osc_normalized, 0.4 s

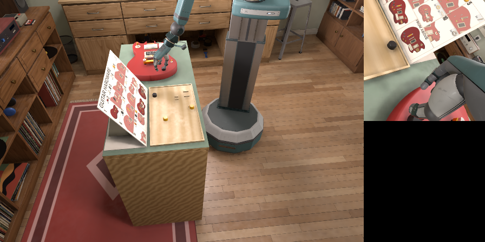R 446 -451 944, -4 -8 -100, 72 -69 2, 20, tips 15 22 124, 15 71 126, 6 43 74. Base. Camera 1562 -26 1728, -67 -19 -72, -25 97 -2

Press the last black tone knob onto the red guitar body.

[0.446, -0.001, -0.088, -0.136, 0.120, 0.362, 0.58, 0.000, 0.000, 0.000, 0.000, 0.000, 0.000, 0.000, 0.000, 0.000, 0.000, 0.000, 0.000]
